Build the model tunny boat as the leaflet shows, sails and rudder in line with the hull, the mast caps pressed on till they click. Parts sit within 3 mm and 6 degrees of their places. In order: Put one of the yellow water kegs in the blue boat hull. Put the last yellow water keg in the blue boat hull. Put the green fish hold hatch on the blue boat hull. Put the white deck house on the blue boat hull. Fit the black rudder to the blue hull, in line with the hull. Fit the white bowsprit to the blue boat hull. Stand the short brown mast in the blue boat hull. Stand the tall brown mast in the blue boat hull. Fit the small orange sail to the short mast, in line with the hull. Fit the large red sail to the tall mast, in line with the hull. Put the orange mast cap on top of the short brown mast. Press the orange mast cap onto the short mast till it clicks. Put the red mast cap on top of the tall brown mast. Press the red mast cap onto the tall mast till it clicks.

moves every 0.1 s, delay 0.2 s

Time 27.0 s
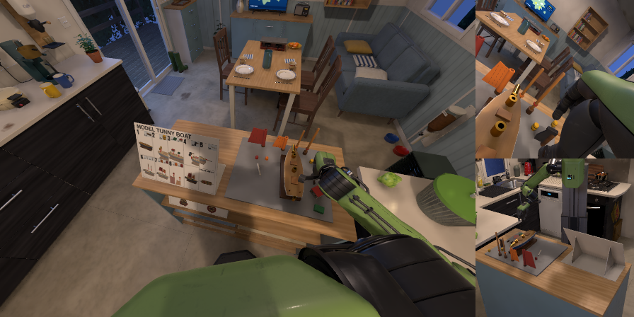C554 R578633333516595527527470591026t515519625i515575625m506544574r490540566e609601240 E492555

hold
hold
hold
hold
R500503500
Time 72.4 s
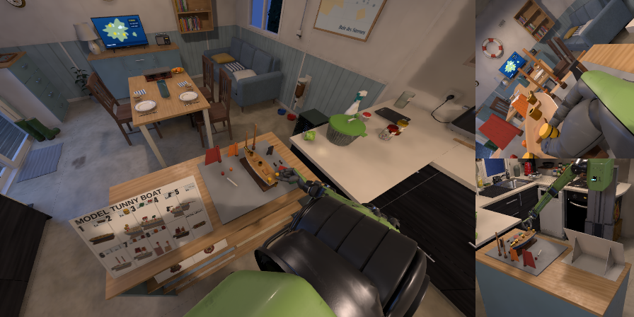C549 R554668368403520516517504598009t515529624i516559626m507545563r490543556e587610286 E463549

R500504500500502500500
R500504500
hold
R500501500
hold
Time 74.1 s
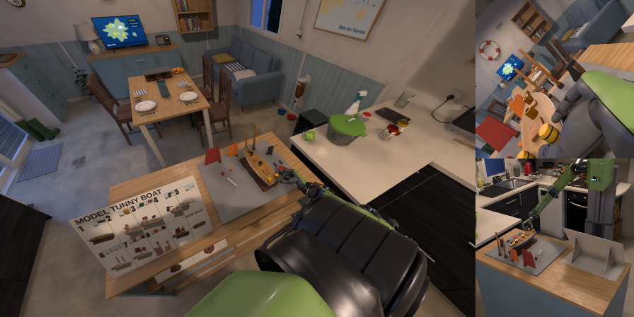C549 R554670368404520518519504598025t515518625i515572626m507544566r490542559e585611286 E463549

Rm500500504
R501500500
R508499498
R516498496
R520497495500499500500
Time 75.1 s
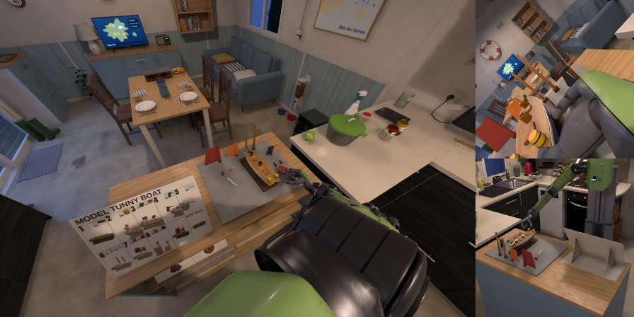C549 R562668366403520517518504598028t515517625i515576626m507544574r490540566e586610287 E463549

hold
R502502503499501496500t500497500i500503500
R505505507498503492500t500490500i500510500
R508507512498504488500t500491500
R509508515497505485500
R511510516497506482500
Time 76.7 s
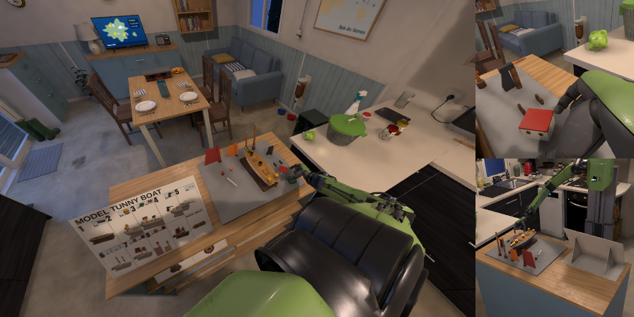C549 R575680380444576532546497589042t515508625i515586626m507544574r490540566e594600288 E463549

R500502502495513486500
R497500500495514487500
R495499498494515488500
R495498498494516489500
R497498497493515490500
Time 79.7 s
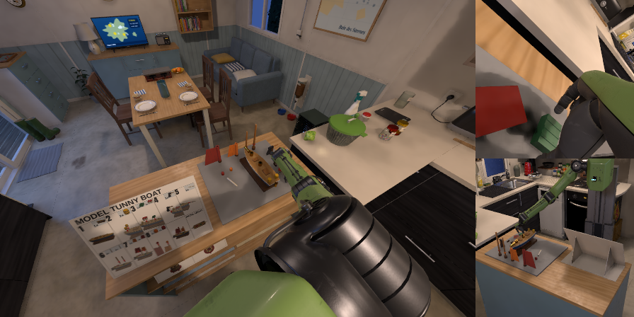C549 R578688376509597476595499530042t515508625i515586626m507544574r490540566e557613312 E463549

Rt500505500i500498500
Ri500497500
Rt500505500i500497500
Rt500504500i500496500
hold
Rt500503500i500496500
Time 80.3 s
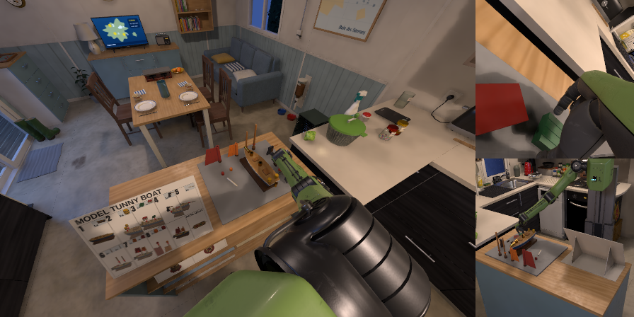C549 R579688376509597477595499530036t515513625i515583626m507544574r490540566e557613312 E463549

Rt500503500i499495500
Rt500503500
Rt500504500i500494500
Rt500504500i500493500
Rt500504500i500493500
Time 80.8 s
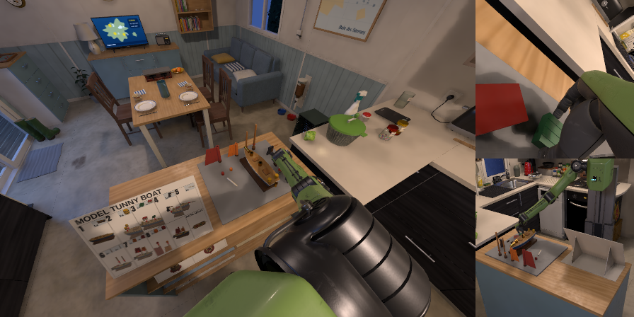C549 R579688376509597477595499530028t515517625i515577626m507544574r490540566e557613312 E463549

Rt500501499i500497499
Rt500506499i501494499m500500499r500500499
Rt501510498i502491498m500500497r500500497
hold
Ri501491498m500500497r500500497
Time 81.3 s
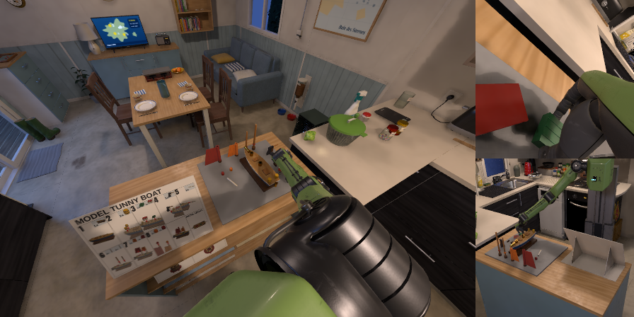C549 R579688376509597477595499530024t515519624i515572626m507544573r490540565e557613312 E463549

Rm500500497r500500497
Rm500500497
Rm500500497r500500497
R499499500
R499492501500501499500m500500497r500501497
R499484502499502498500
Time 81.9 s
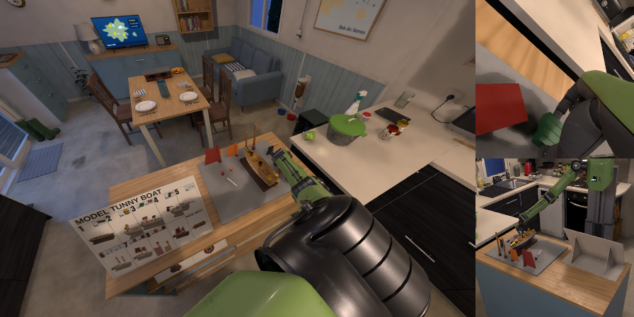C549 R579688376509597477595499530024t515520624i515572625m507544568r490541560e557613312 E463549

R498477506499503498500m500500497r500501498
R498472511499504499500
R499465515499505499500
R499460516499506499500m500501499r500501499
R499458515499506500500
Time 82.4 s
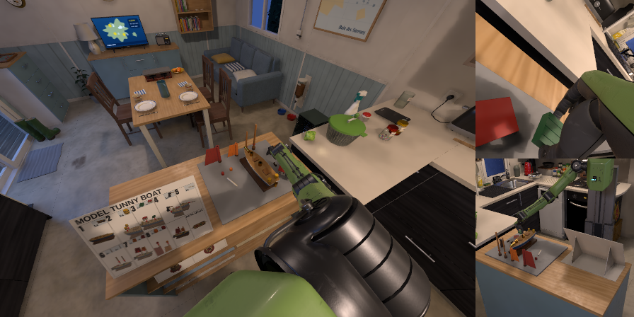C549 R578680378510596475596497526024t515520624i515572625m507544564r490542557e558611314 E463549

R499459513499505500500
R499467509499504500500
R499477505499503500500
R499489502
R500496501
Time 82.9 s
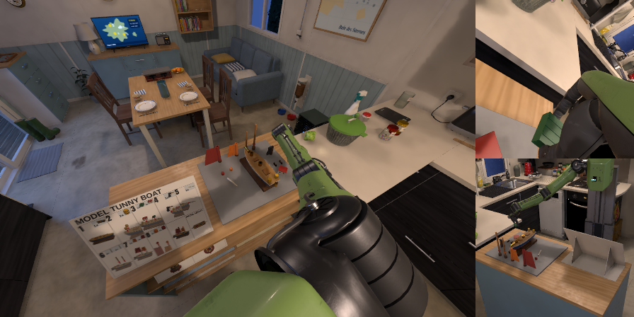C549 R577660385508596473598497517024t515520624i515572625m507545563r490543556e558603321 E463549

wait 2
R500500500500500500500
B500500501
B500500510
B500500526
R498499500 B500500545
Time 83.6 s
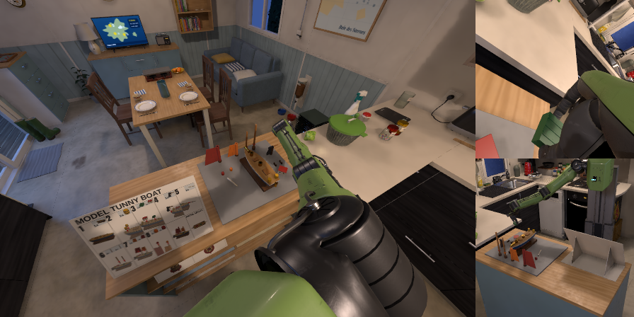C549 R577657386507596472599497516024t515520624i515572625m507545563r490543556e558602322 E463549

R496499500 B500500559
B500500565
B500500564
B500500555
B500500542
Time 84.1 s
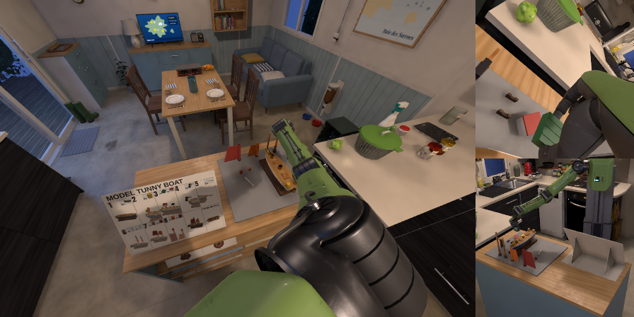C549 R577657386507596472599497516024t515520624i515572625m507545563r490543556e560602321 E463549

B500500522
R502500500
hold
R502500500
hold
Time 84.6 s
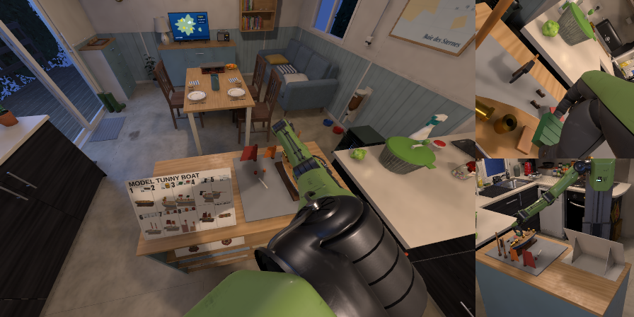C549 R577657386507596472599497516024t515520624i515572625m507545563r490543556e558602322 E463549

R499500500
hold
hold
hold
R497502501501499501500
R494504502501498501500
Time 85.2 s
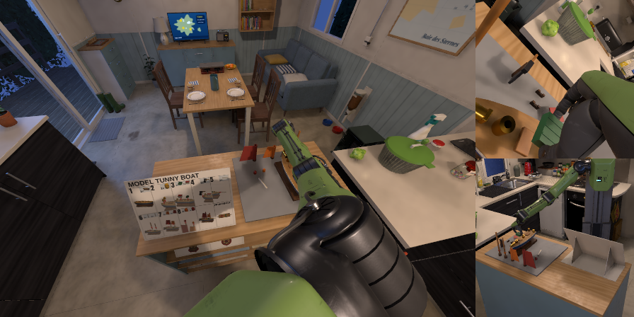C549 R577657386507596472599497516024t515520624i515572625m507545563r490543556e558602322 E463549

R494508502501496501500
R496511501501495501500
R497512500501494501500
R498511499500495500500
R499507499500497500500
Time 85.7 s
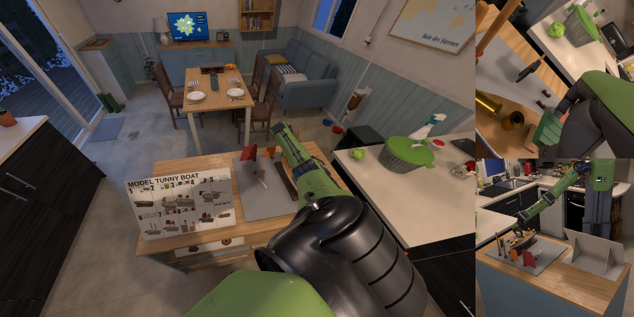C549 R576660387507596474598498520024t515520624i515572625m507545563r490543556e557603321 E463549

hold
hold
hold
R500500501
R500502501500500501500
R500504501
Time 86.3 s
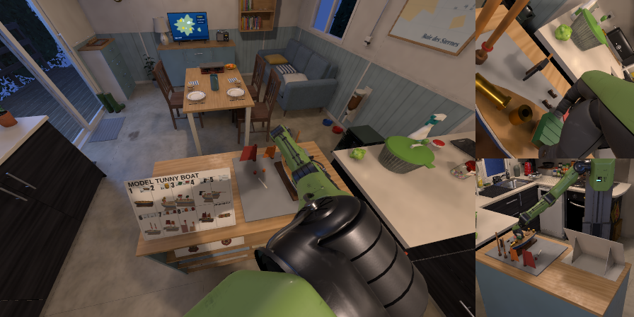C549 R575663386508596475597498525024t515520624i515572625m507545563r490543556e557605320 E463549

R500504500
R500504499
R500504499500499500500
R501505500t502509499
R501504500
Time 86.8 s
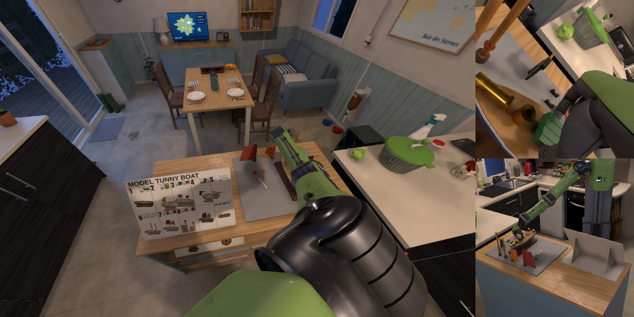C549 R575665387507596475597499525024t515520624i515572625m507545563r490543556e556605320 E463549

R500504500
R500504500501500500500
hold
R500501500500500500500
R500500500
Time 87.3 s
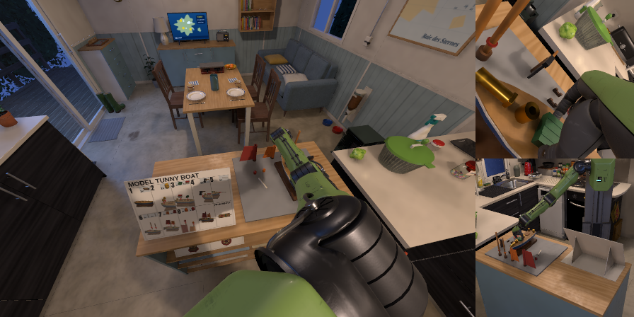C549 R575667387507597475597500526024t516519624i515572625m507545563r490543556e556605320 E463549

hold
hold
hold
hold
hold
Rt501506499i500495499
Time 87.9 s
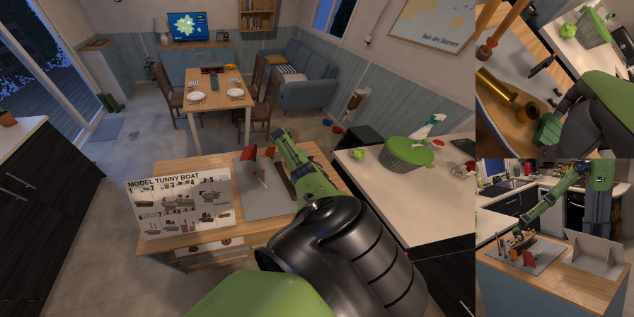C549 R575667387507597475597500526026t515519624i515573625m507545563r490543556e556605320 E463549

Rt500501500i500499500
Rt500499500i500501500
Rt500497500i500502500
Rt500496500i500504500
Rt500494500i500507500m500500502r500499502
Rt500493500i500509500m500499505r500499505
Ri500507500m500500506r500499505
Ri500504500m500500506r500499506
R500500500m500500506r500499505
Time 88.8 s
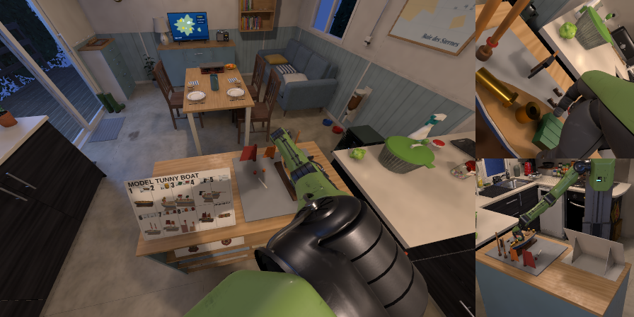C549 R575667387507597475597500526037t515511624i515582625m507544566r490542559e556605320 E463549

Ri500501500m500499505r500499504
hold
R500496501r500500501
R499488503r500500501
R499482505500501500500
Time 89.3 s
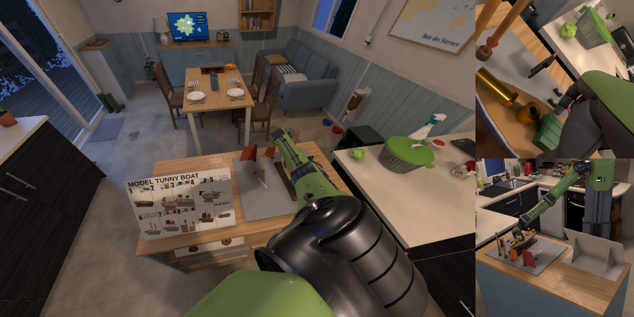C549 R575667387507597475597500526040t515509624i515584625m507543574r490540565e556605320 E463549

R498480505
R498483504
hold
R500497500500500500500
hold
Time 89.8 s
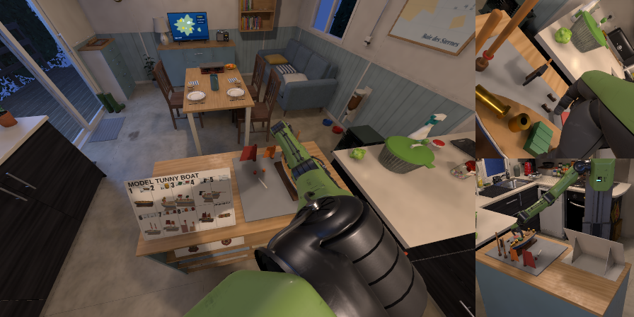C549 R575659389507597475597499525040t515509624i515584625m507543574r490540566e557603322 E463549

hold
hold
hold
R499500499
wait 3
R506500499502499498500
R513499499505498496500
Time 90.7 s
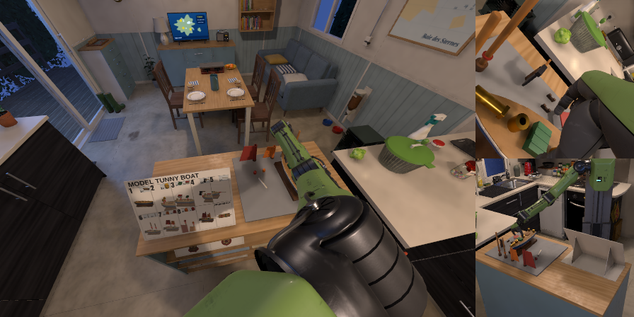C549 R575659389507597475597499525040t515509624i515584625m507543574r490540566e557603322 E463549

R521499499509497493500
R525499499512496492500
R528500497513494491500
R528500496513492491500
R526502494513491492500
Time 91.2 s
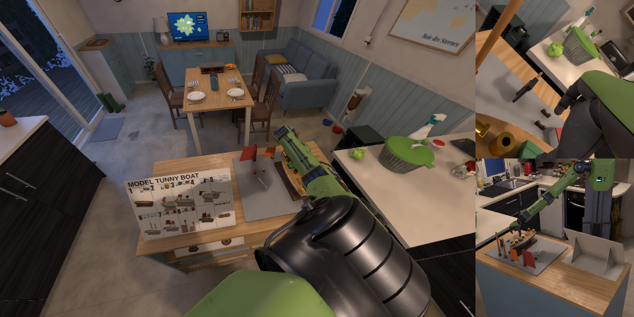C549 R584659389518598489595486529040t515509624i515584625m507543574r490540566e565605316 E463549

R525505491513490493500
R525510487512488495500
R527515484511486498500
R529520480510486501500
R531522477508486504500
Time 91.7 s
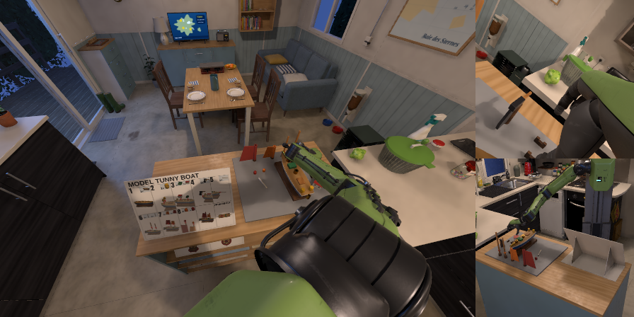C549 R598662385530594515585467540040t515509624i515584625m507543574r490540566e583602302 E463549

R529522476506487508500
R526519477504488511500
R521516477502489513500
R516513476499491515500
R511511476497493515500
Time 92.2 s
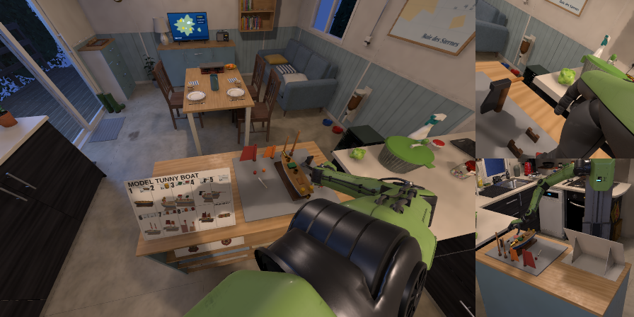C549 R612672374513594532578471556040t515509624i515584625m507543574r490540566e600589291 E463549

R508508478496495514500
R505506482496497511500
R503504487496498508500
R502502492
hold
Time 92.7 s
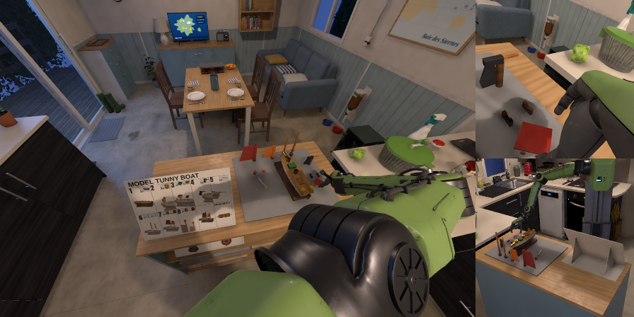C549 R616677363487595527576492564040t515509624i515584625m507543574r490540566e606576291 E463549

hold
hold
hold
R500502502500498500500
R500505505500496500500
R499508507501494501500
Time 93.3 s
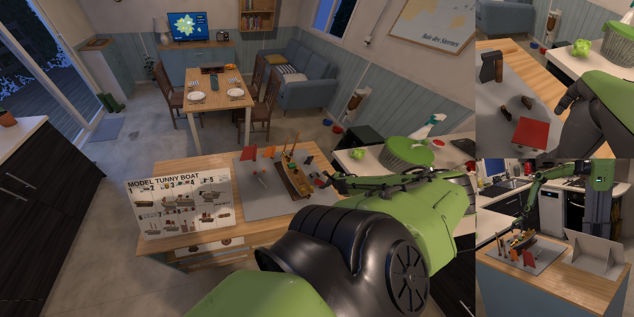C549 R617677362485595526576494565040t515509624i515584625m507543574r490540566e606575291 E463549

R497509507501493501500
R496511507501493500500
R495512507502494500500
R495513506502495500500
R495512505502496500500
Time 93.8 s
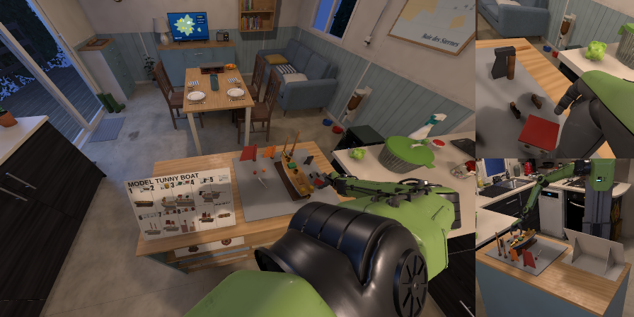C549 R616682365482595525568494573040t515509624i515584625m507543574r490540566e604583288 E463549

R496511504501497500500
R496509503501498500500
R498505502
R499502500
R500500500
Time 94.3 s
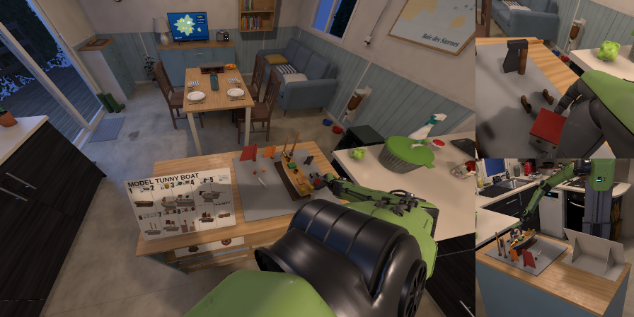C549 R613687367480594526564492577040t515509624i515584625m507543574r490540566e600593285 E463549

Rt500504500i500496500
Rt500505500i500495500
Ri500495500
Rt500504500i500495500
Rt500503500i500495500
Rt500503500i500495500
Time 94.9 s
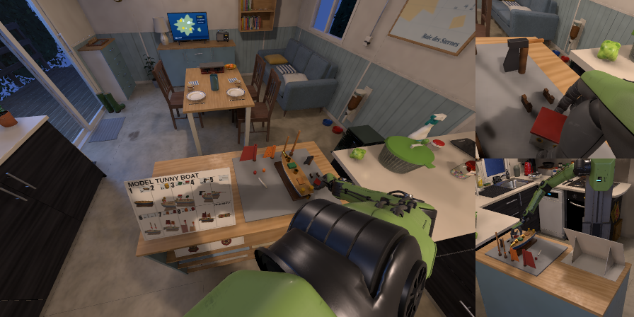C549 R614688367480594527564492577034t515513624i515580625m507543574r490540566e600594285 E463549

Rt500504500i500495500
Rt500504500i500495500
Rt500504500i500495500
Rt500504500i500495500
Rt500504500i500499500
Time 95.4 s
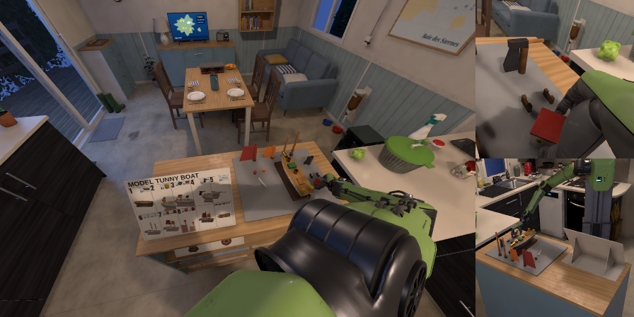C549 R614687367480594527564492577025t515518624i515572625m507543574r490540566e600594285 E463549

Ri500496499
Rt500507498i501492498m500500497r500500497
Rt500508498i501491498
Rt500509498i501490498m500500497r500500497
Rm500500497r500500497
Rt501509499m500500497
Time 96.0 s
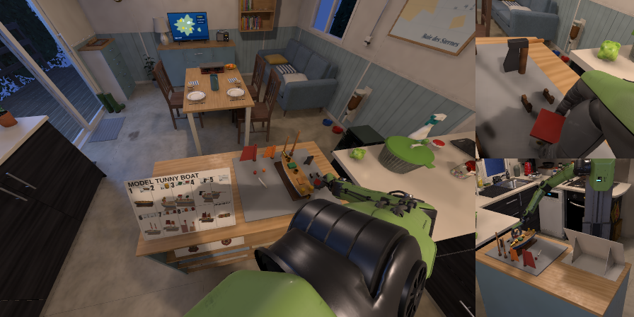C549 R614687367480594527564492577021t515521624i515570625m507544572r490540564e600594285 E463549

Rm500500497r500500497
hold
R500499500m500500497r500501497
R500493501500501500500
R499485503500502499500m500500497r500501498
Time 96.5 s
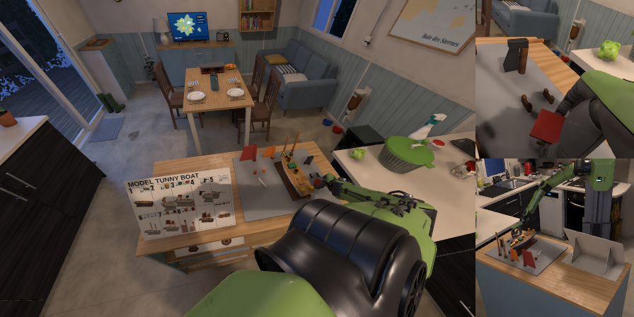C549 R614687367480594527564492577021t515521624i515569625m507544567r490540559e600594285 E463549

R496479508500504498500
R492475513502506498500m500501498r500501498
R485470518504508497500
R479466520505509496500
R471466518507510497500
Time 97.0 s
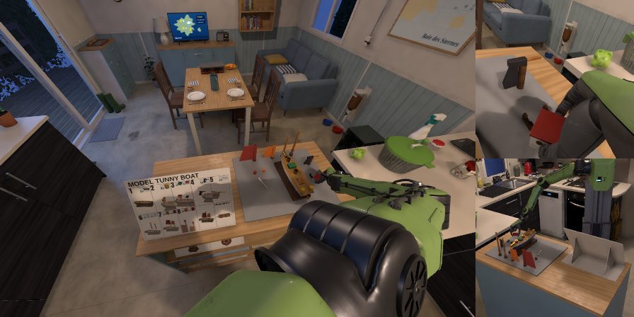C549 R612678371484594529569489572021t515521624i515569625m507544564r490542556e603586289 E463549

R465467514509511498500
R460470509509511499500
R460474506509511500500
R467481504507509501500
R477488503504506501500
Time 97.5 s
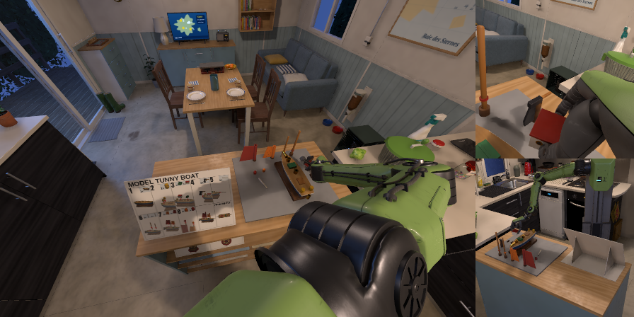C549 R595662379495589544580477556022t515521624i515569625m507545563r490542556e603575297 E463549

R489494502502503501500
hold
R500499500
hold
B500500499
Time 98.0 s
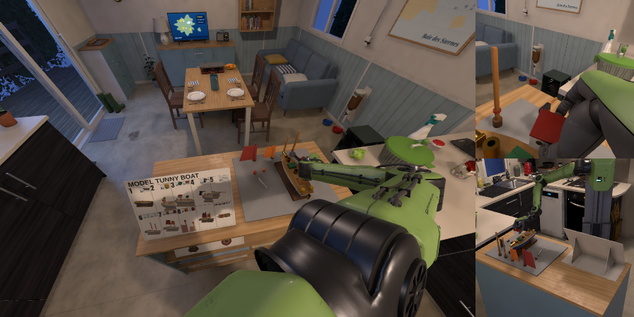C549 R587657381497587550584475547022t515521624i515569625m507545563r490542556e602580296 E463549

B500500489
B500500472
R502500499 B500500454
R503500498 B500500445
B500500448
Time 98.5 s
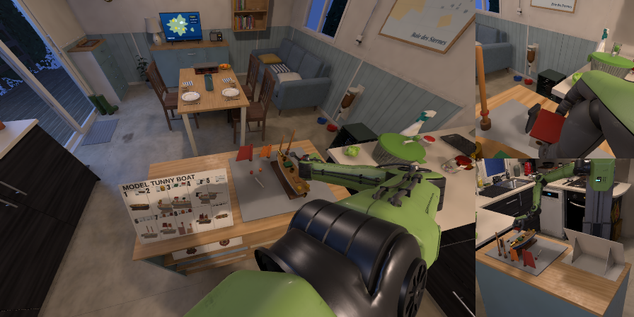C549 R587657381498587550584475548022t515521624i515569625m507545563r490542556e601580298 E463549

B500500461
B500500481
R497499501
R496500502
R498500501
